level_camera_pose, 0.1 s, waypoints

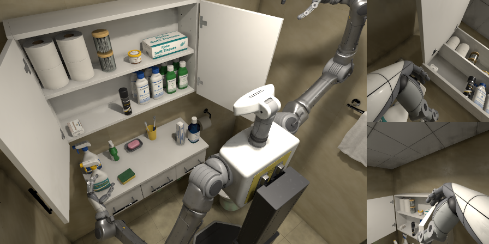R 429 271 951, -77 55 -32, -61 -50 61, 75, tips 11 5 134, 25 97 135, 6 97 135, -11 97 131. L -407 1002 636, 25 -14 96, 84 52 -15, 75, tips 11 -5 134, 25 -97 136, 6 -97 136, -11 -98 131. Camera 2171, 0 68 73, 100 0 0
R607568488423555468439450561075t500500500i500500500m500500500r500500500 L398751409525486596584552485075t500500500i500500500m500500500r500500500

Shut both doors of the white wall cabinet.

R608570494422555471440447560075m500499500 L393749404523484596584554489076t499501500
